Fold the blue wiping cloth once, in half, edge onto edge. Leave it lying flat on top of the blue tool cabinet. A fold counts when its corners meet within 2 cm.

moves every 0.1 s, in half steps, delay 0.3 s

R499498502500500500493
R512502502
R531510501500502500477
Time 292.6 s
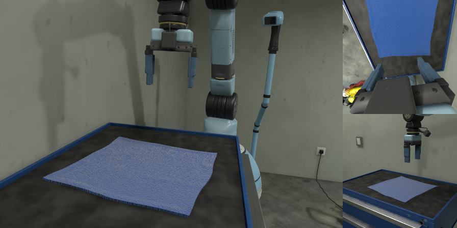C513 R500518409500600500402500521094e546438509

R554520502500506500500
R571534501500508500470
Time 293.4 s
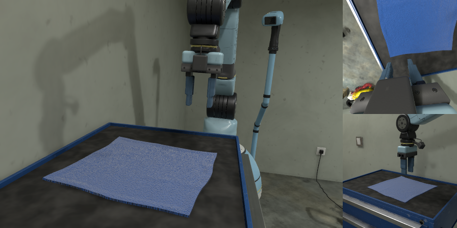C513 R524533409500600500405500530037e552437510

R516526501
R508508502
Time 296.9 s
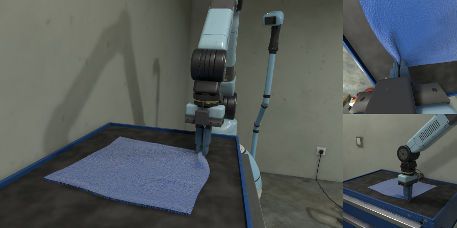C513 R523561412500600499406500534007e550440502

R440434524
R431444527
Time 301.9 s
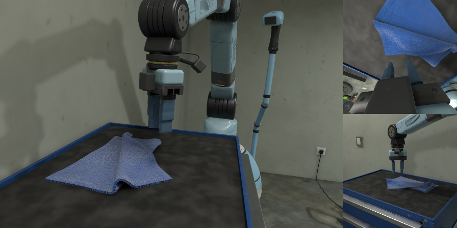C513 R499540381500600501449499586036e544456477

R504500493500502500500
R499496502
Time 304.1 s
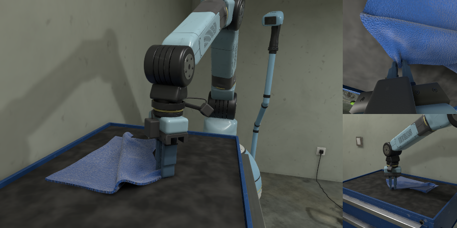C513 R500563380500600500454500589012e543460473

R499500504
hold
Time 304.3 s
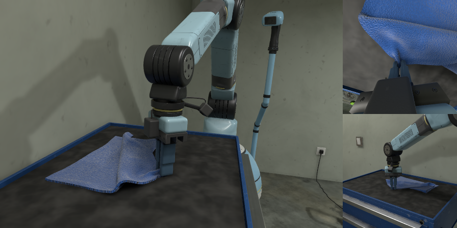C513 R500563380500600499454500589008e543460473

hold
R495490503
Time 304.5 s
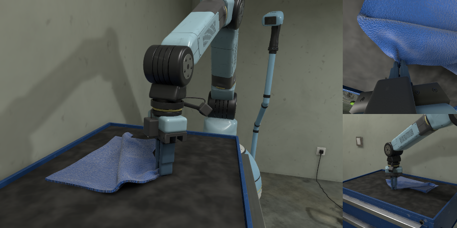C513 R499563381500600499454501589008e543459474

R487476502502498499500
R473456500500492500500
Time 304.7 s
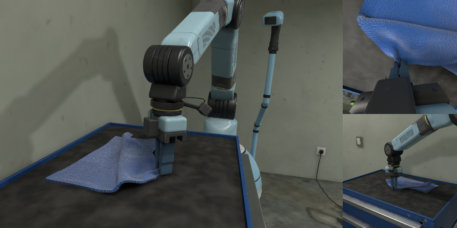C513 R499563381500600499454501589008e543459474

R461440498500486500500
R450434499500476500500
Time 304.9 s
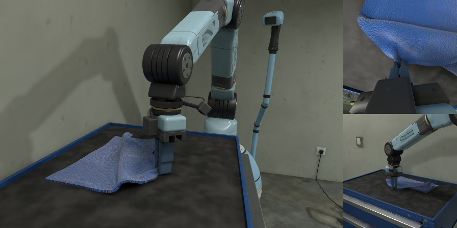C513 R499561381500600500454500589008e543459474

R442440497500468500500
R432450498500468500500
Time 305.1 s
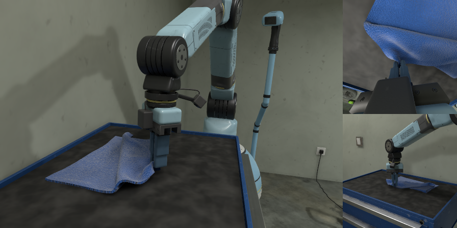C513 R495557381500600500450500587008e541459474

R428460497500468500500
R436474497500474500500
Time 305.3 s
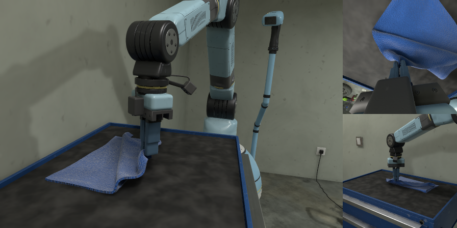C513 R489550380500600500442500581008e538459475

R450484499500484500500
R475494501500492500500
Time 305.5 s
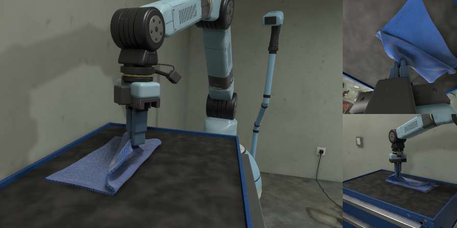C513 R482545380500600500432500574008e534460475

R491496501
hold
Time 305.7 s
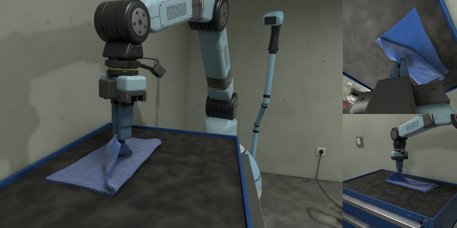C513 R474543379500600500425500566007e528464474

hold
R482498499499494502500
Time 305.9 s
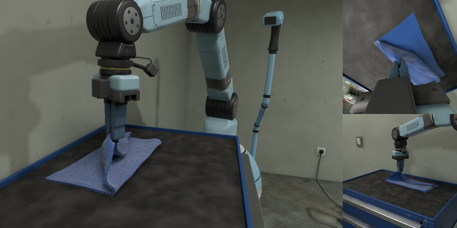C513 R473543379501600500424500566007e527464474

R459502496499484502500
R443512495500476500500
R441520494500470500500
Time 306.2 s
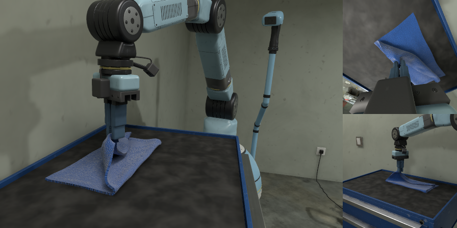C513 R473543379500600500424500565007e527465474

R443532495500468500500
R447540494500468500500
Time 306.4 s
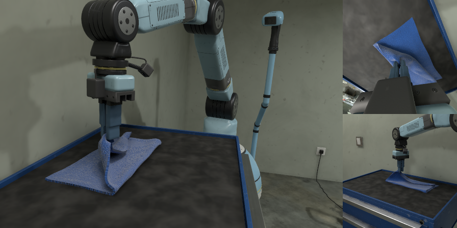C513 R469543379500600500421500561007e525466473

R457544497500474500500
R469544499498482499500
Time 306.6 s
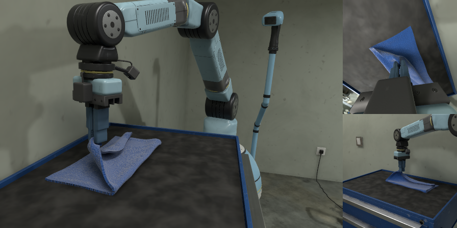C513 R462546378500600500415500552007e520470471

R479534500
R487524500500498500529
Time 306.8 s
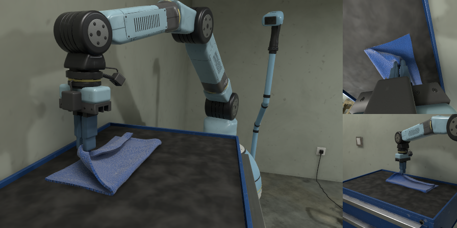C513 R456551377500600500409500541007e515474470

hold
hold
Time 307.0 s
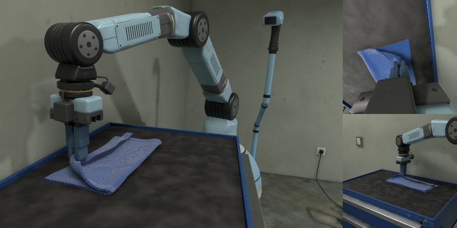C513 R453556377500600500406500534007e512478469

hold
hold
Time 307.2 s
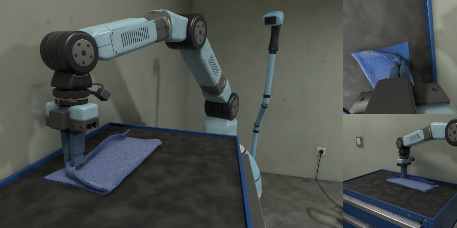C513 R451559377500600500406500534007e511479468

hold
hold
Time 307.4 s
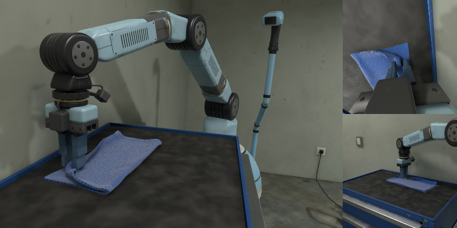C513 R451559377500600500406500534029e511479468

hold
hold
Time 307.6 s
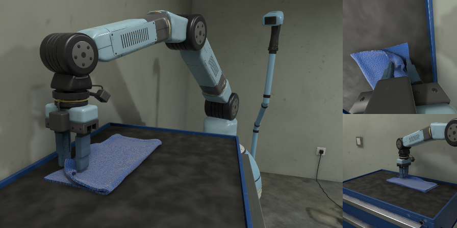C513 R451560377500600500406500534036e511479468

R497476503
R494456505
R495434511
R498422520500500500508
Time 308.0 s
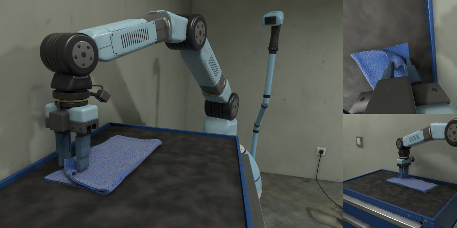C513 R451559377500600500406500534036e511479468

R503410539
R510410557500500500517
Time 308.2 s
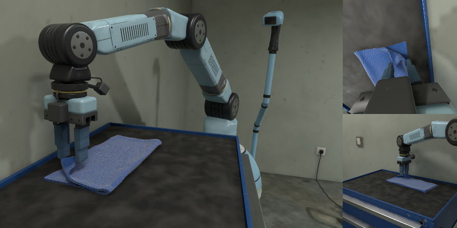C513 R450552378500600500406500534036e511478469

R517416574
R521428582500500500515
